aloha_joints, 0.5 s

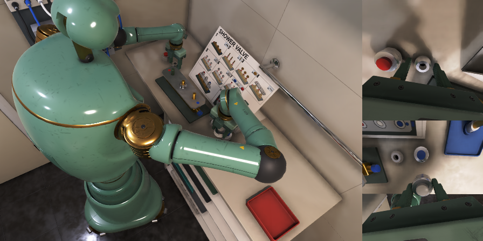R joints 105 63 -115 122 -122 87 -146, 396 -289 914, 0 0 -100, 0 -100 0, 47. L joints 66 17 -59 52 87 -105 62, 600 189 815, 0 0 -100, 0 -100 0, 56. Torso joints 324. Base. Camera -110 -510 1762, 42 36 -84, 71 -70 6
[1.158, 0.288, -1.035, 0.915, 1.523, -1.831, 1.074, 0.51, 1.825, 1.108, -2.001, 2.132, -2.138, 1.512, -2.552, 0.43, 0.324, 0.000, 0.000, 0.000]

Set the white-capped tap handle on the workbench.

[1.157, 0.289, -1.036, 0.916, 1.523, -1.831, 1.075, 0.51, 1.660, 1.085, -2.037, 2.051, -2.220, 1.346, -2.491, 0.34, 0.324, 0.000, 0.000, 0.000]
